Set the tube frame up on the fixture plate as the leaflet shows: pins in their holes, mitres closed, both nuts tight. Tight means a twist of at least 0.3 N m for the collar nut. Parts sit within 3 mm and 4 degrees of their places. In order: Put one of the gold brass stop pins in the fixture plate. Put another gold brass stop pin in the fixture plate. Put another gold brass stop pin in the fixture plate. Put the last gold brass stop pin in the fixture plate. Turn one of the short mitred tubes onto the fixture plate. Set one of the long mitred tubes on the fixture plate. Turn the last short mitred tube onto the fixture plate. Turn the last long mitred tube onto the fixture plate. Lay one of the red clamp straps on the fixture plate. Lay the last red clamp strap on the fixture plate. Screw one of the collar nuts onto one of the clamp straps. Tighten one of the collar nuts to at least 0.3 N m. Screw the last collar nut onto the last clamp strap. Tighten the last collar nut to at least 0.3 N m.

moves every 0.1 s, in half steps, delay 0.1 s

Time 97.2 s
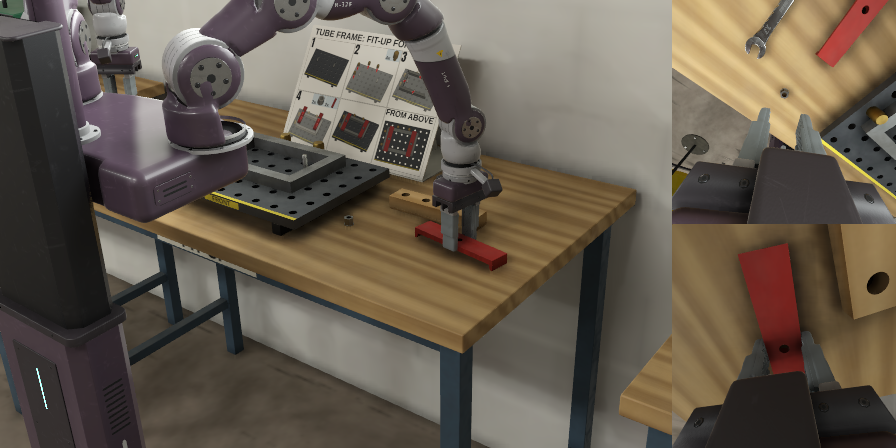C526 R547681598500600500577500564040e514564585 L372644708500600500599500484032e373530668

hold
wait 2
R498478499
R500454500
R503428500
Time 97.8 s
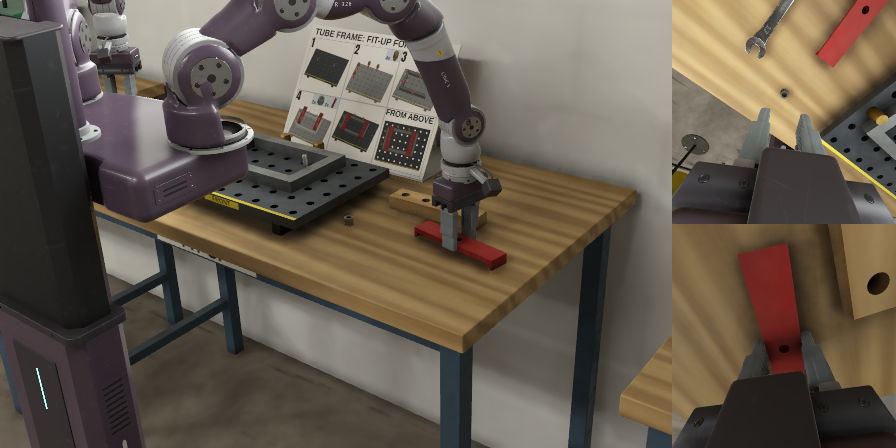C526 R546680598500600500577500564040e514563585 L373644708500600500599500484032e373530668

R498408499500502500500
R497396500500512500500
R492396507498522499500
R465424534498534499500
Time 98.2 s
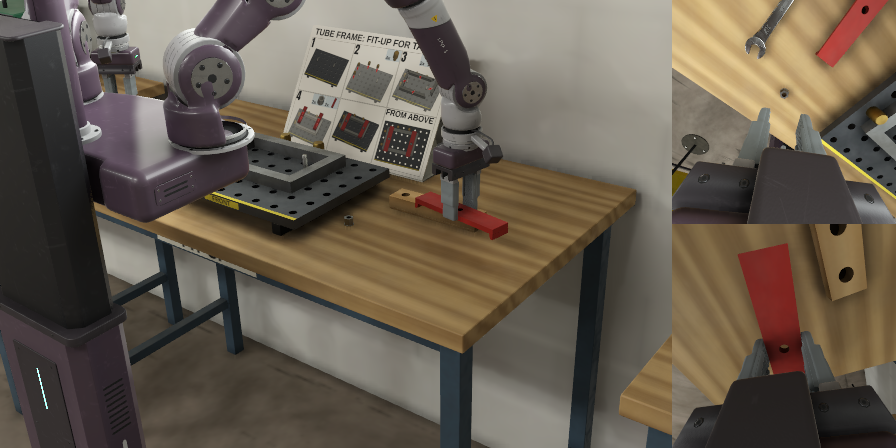C526 R547663598500600501579500562040e509550583 L373644708500600500599500484032e373530668

R433458563500542500500
R414482578499544502500
R411490583499542502500
R411494583502542501500
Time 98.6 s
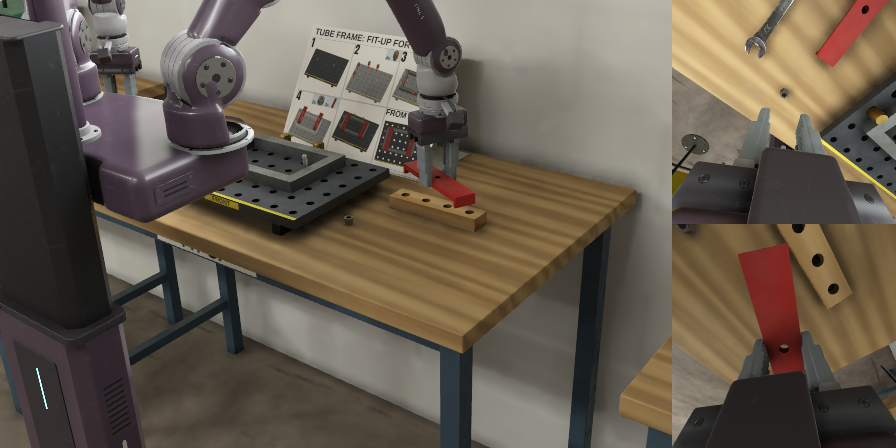C526 R535653609501600500593500537040e499540589 L373644708500600500599500484032e373530668

R410496580503542500500
R410496580500542500500
R409496582500540500500
R411496583502540501500
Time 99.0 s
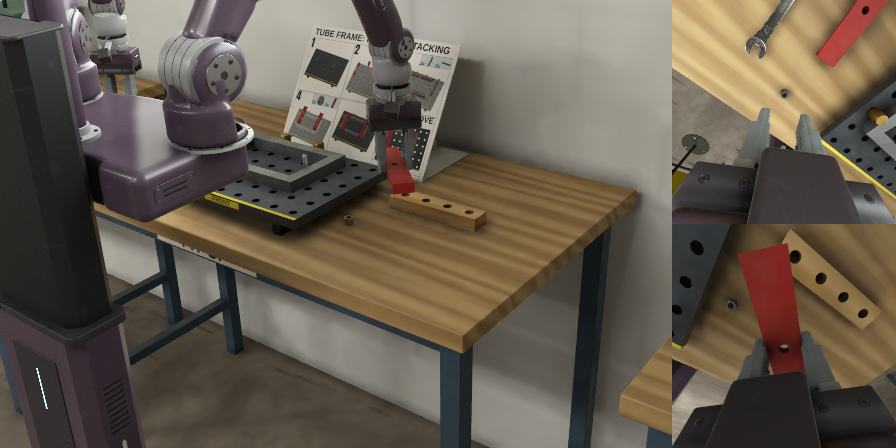C526 R517653627501600499600499506040e489539600 L372644708500600500599500484032e373530668

R411496583502542501500
R411496583502542501500
R411496583503542500500
R410496580503542500500
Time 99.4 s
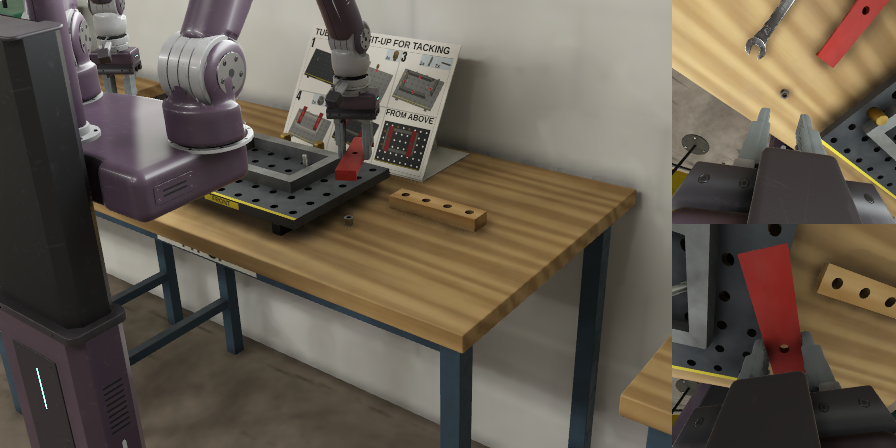C526 R498653645500600499597499476040e478540611 L372644708500600500599500484032e373530668

R412496581503540500500
R417498578500538500500
R427500568502536501500
R453514543502526501500
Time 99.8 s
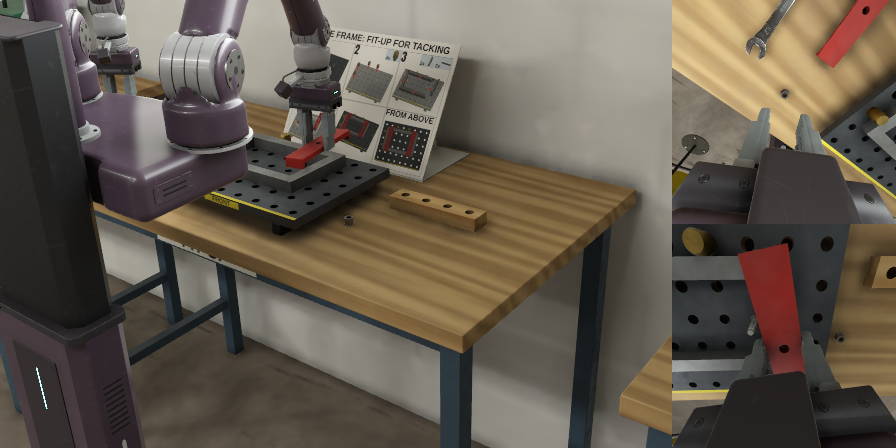C526 R480654662501600499585499448040e466544620 L372644708500600500599500484032e373530668

R481524516503516500500
R497516500
R500502497
hold
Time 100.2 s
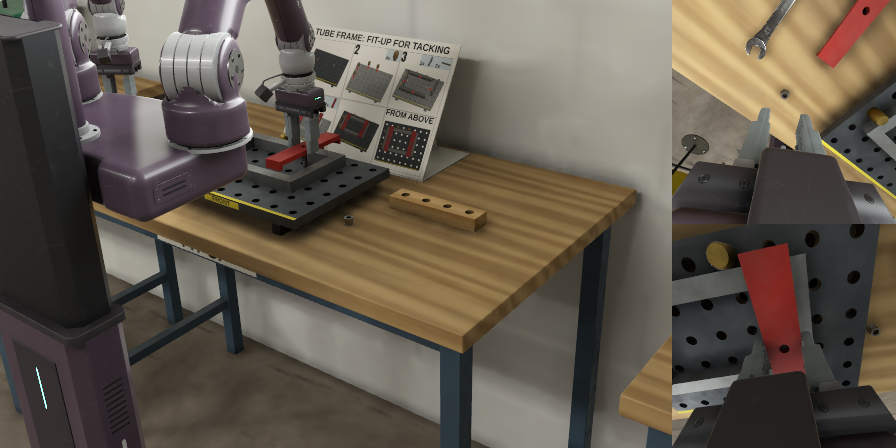C526 R474658668501600500577499437040e463549624 L372644708500600500599500484032e373530668

hold
hold
R500498497502502501500
R501502496
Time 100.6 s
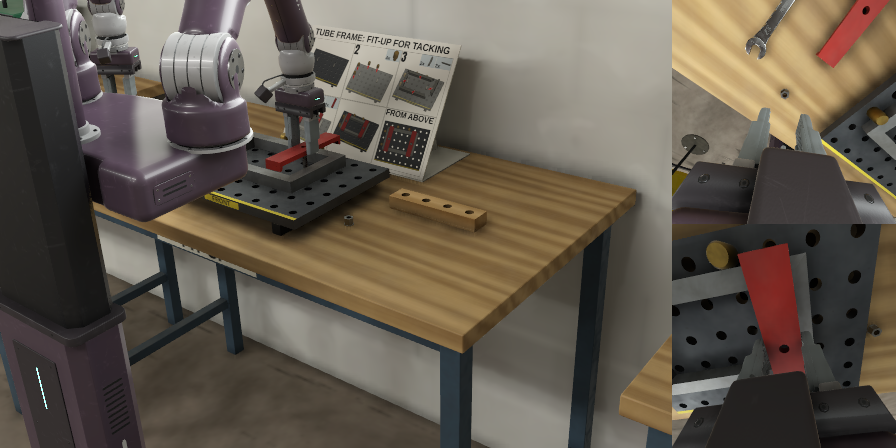C526 R474658668501600500578500437040e463549624 L372644708500600500599500484032e373530668

R501504496
R500504497
R500504497
R500504497
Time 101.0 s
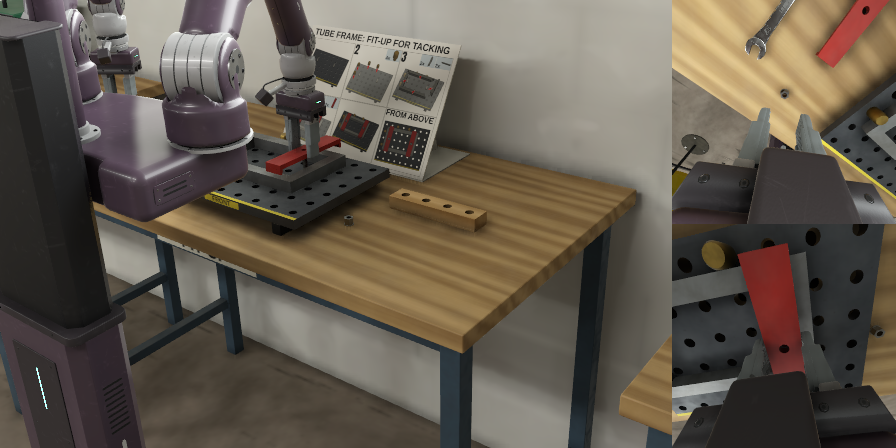C526 R474660668500600500577500436040e463550625 L372644708500600500599500484032e373530668

R500506497
R500506497
R500506497
R500504497
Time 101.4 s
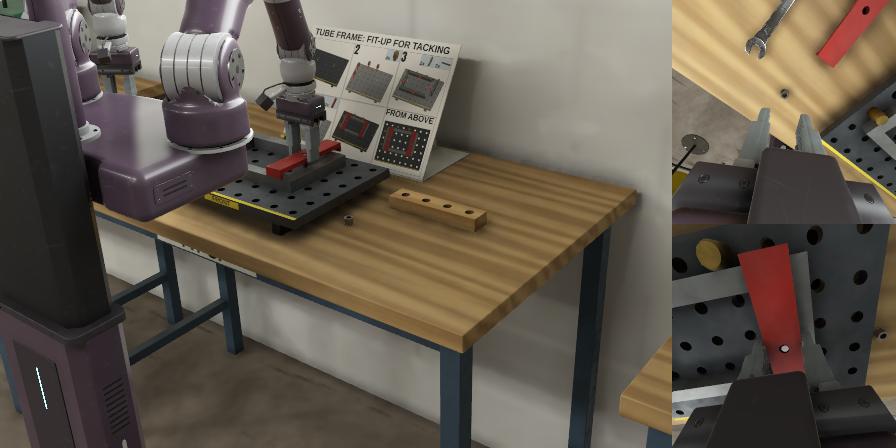C526 R474663668500600500577500436040e463552625 L372644708500600500599500484032e373530668

R500504497
R500506497
R500506497
R500504497
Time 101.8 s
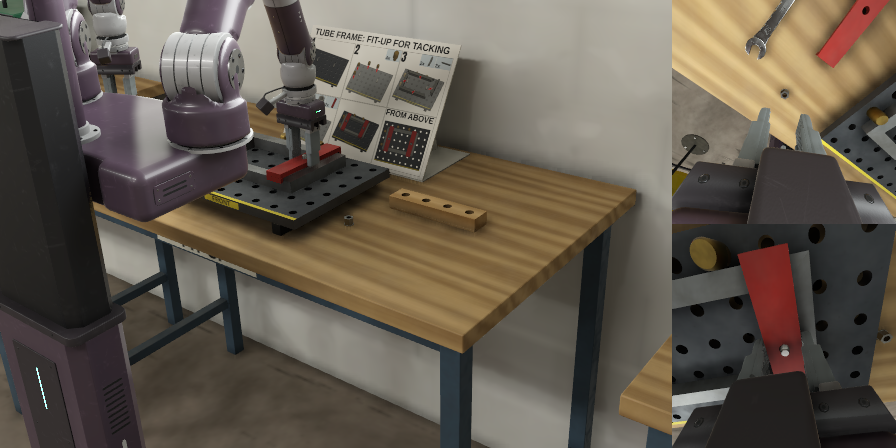C526 R474665668500600500577500436040e463553626 L372644708500600500599500484032e373530668

R500502497
hold
hold
R501496498500500500500
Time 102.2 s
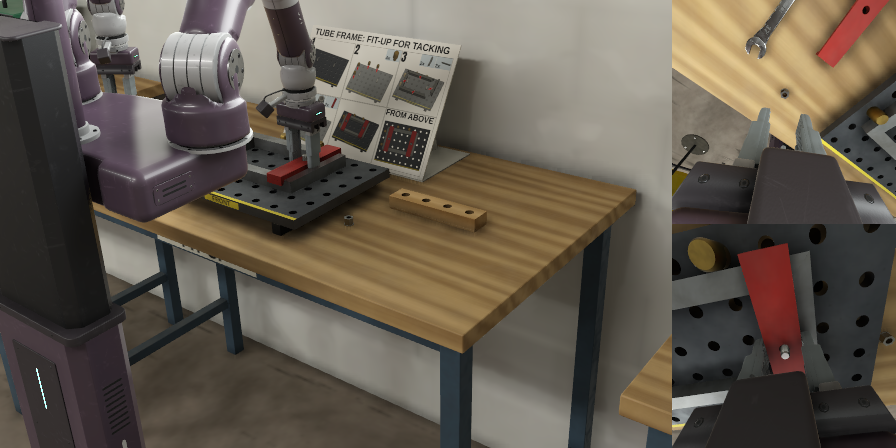C526 R474666668500600501577501436040e463554626 L372644708500600500599500484032e373530668

hold
hold
hold
R501498498500500500510
R501498498500500500508
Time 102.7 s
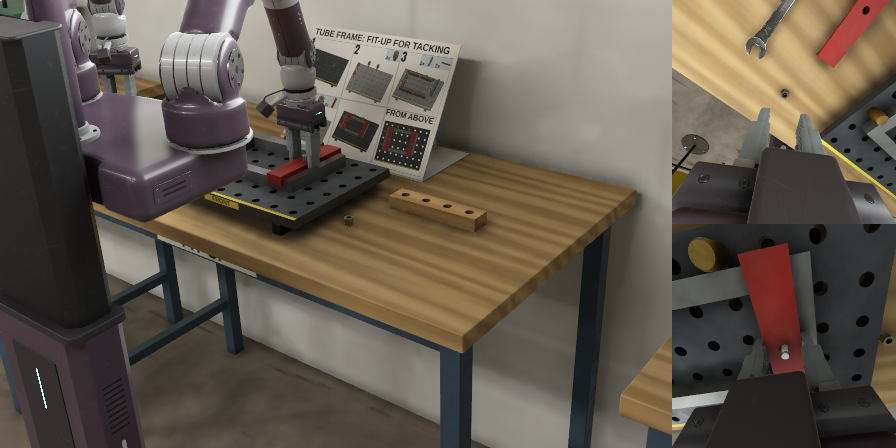C526 R474666668500600501577501436040e463554626 L372644708500600500599500484032e373530668

hold
hold
L501498498
R499484494 L513502510500504500500
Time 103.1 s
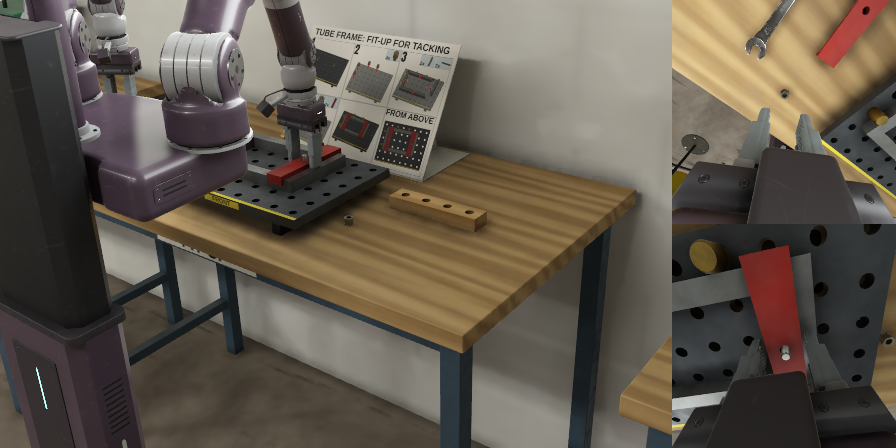C526 R474666668500600501577501436048e464554626 L372644708500600500599500484032e373530668

R498464493 L529506524500508500529
R505448476 L551514545500514500500
R515444449499500502500 L571520565500520500500
R527454418 L584524578500524500500
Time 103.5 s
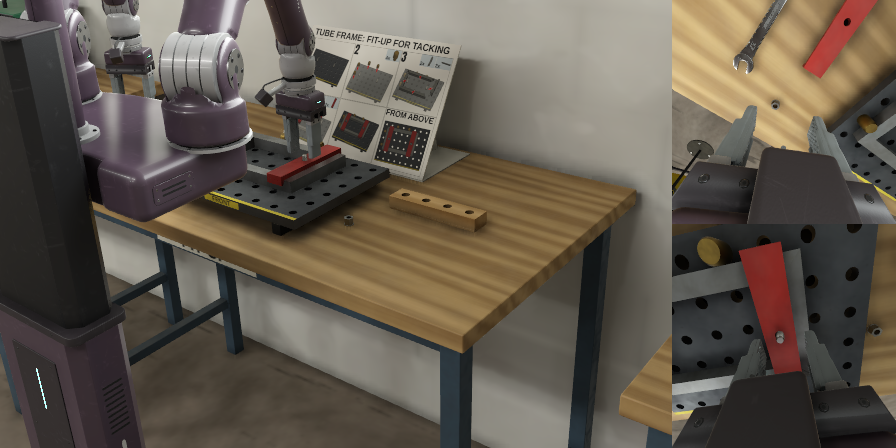C526 R475658665500600502577501436048e463548623 L380647716500600499597500477061e376534672

R535472394 L588526583503526500500
R538482379 L588530583503526500500
R539484374 L584538578503526500500
R538484376 L559560554502526497500
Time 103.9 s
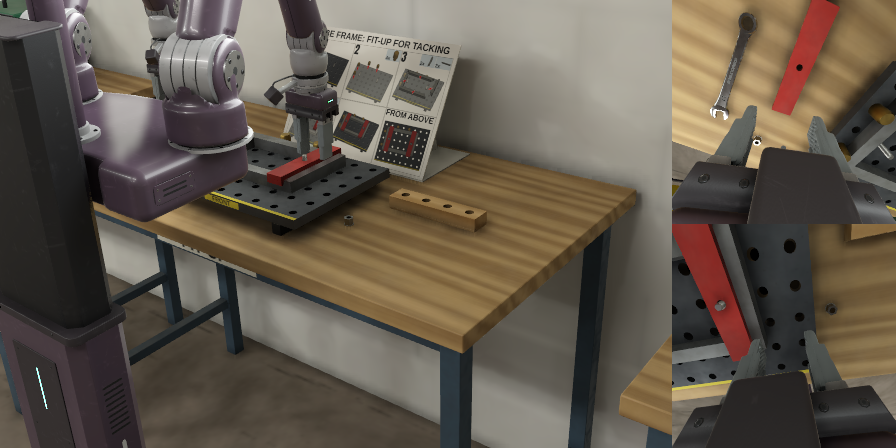C526 R482652643500600502577501436048e467536612 L398653734499600499591501459061e387547683

R538484376 L531582526502524497500
R538484376 L508578506504516498500
R538484376 L501556498
R539486374 L500530497503502500500
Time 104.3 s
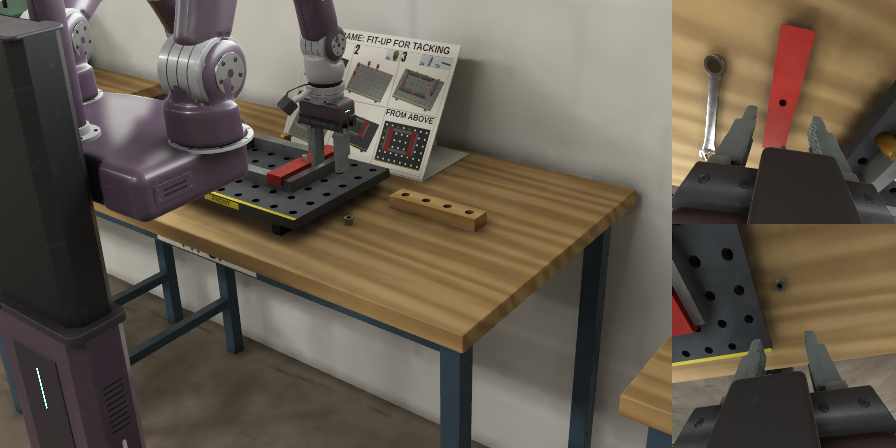C526 R490649618500600502577501436048e473529597 L404668739500600499585500447061e392564690

R539486374
R538486376
R538486376
R537486380496500499500
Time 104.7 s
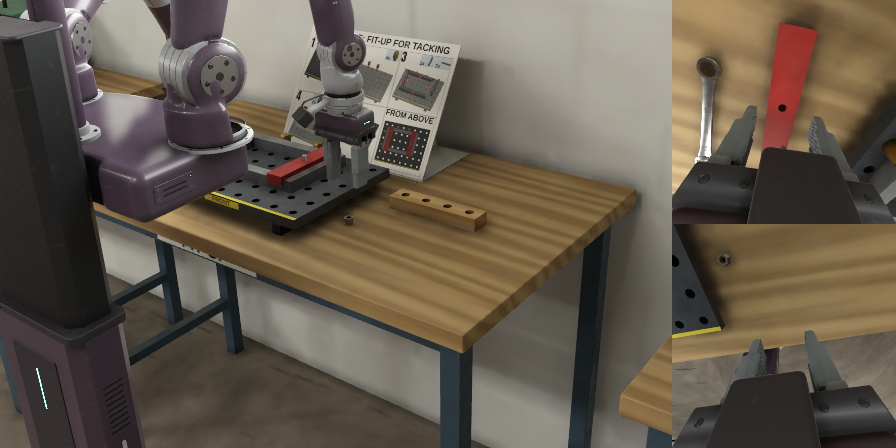C526 R498646592500600502577501436048e479524581 L404671739500600500584500446061e392567690

R534488388
R526490412
R518492439497500500500
R511496466
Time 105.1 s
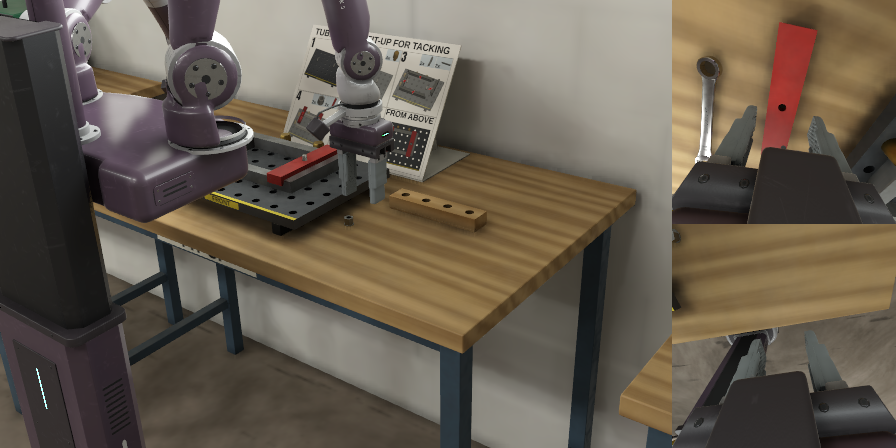C526 R504644572500600501577501436048e482522567 L404671739500600500584500446061e392567690

R504498485
hold
R500498497
hold
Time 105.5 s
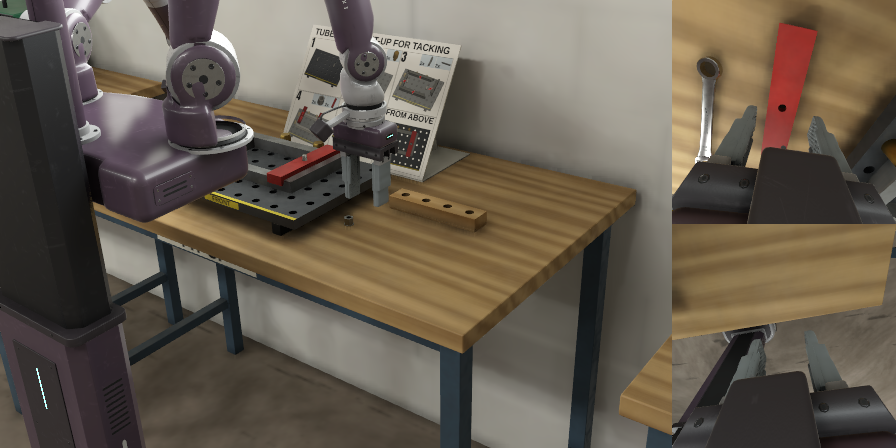C526 R505644569500600500577501436048e482521565 L404671739500600500584500446061e392567690

hold
hold
R501500496
hold
hold
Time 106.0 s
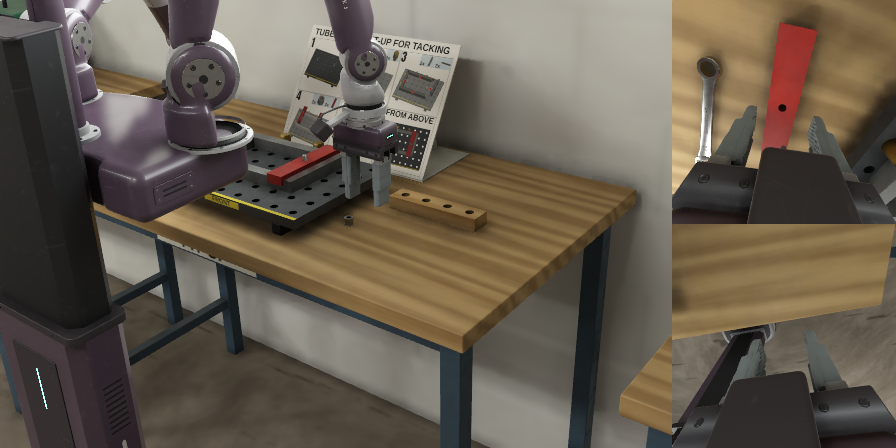C526 R505644569500600500577500436048e482521565 L404671739500600500584500446061e392567690

hold
L498518499500500500491
L497538500
L497544500
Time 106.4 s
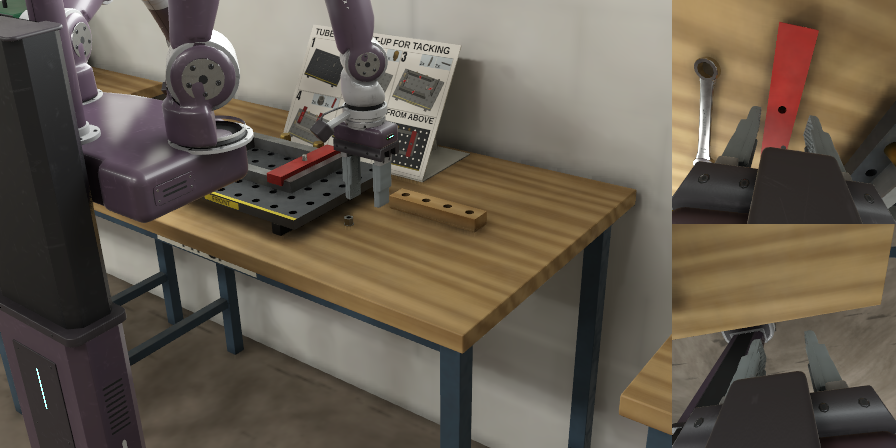C526 R505644569500600500577500436048e482521565 L404674739500600500584500446052e392568691

L498536499501498498500
L498522499
L498510499
hold
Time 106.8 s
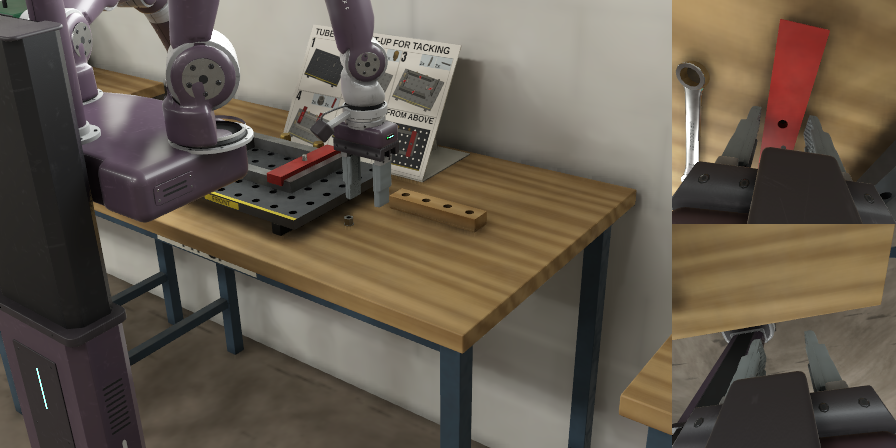C526 R505644569500600500577500436048e482521565 L404681740500600500585500447052e392575692

L500500497
L500498497500500500460
L500498497500500500460
L498498499500500500460
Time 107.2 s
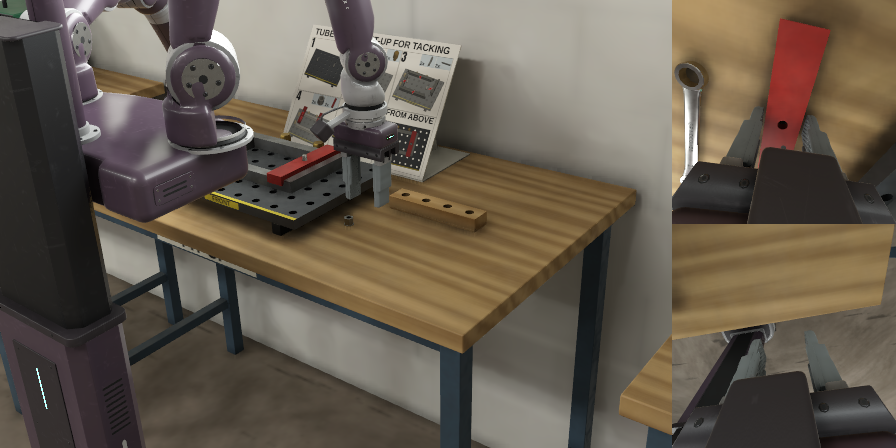C526 R505644569500600500577500436048e482521565 L404681740500600500585500447039e392575692

L498498499500500500490
L498498499500500500490
L498498499500500500490
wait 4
L498476499
L498452499
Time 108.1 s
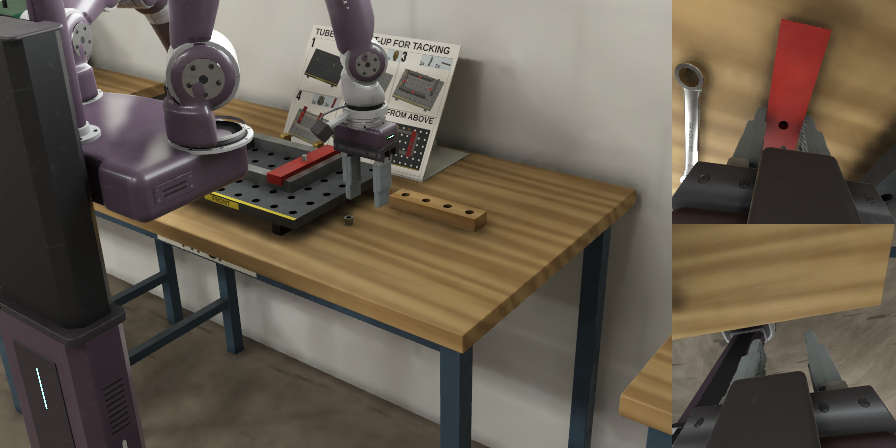C526 R505644569500600500577500436048e482521565 L404681739500600500585500447039e392575692

L502424501
L501404498
L502392497500502500500
L508394489500504500500
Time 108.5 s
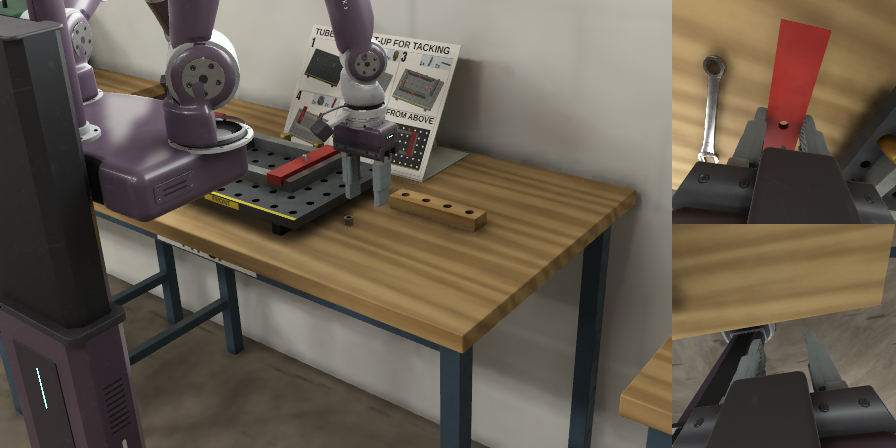C526 R505644569500600500577500436048e482521565 L404665739500600500585500447039e392564690

L534424458500506500500
L561460425500508500500
L575486403500508500500
L577492400500508500500
